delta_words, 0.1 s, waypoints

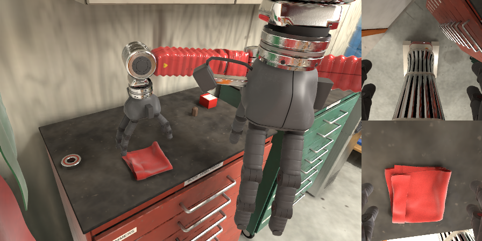R -74 412 544, 5 100 3, 84 -6 54, 126, tips 18 -72 147, 18 72 147, -18 72 147, -18 -72 147. L 110 213 227, 0 100 0, 14 0 99, 126, tips 18 74 147, 18 -74 147, -18 -74 147, -18 74 147. Camera 479, 4 53 85, 100 -7 0

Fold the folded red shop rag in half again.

R down 24 ccw 1t500500500i500500500m500499500r500501500 L right 0
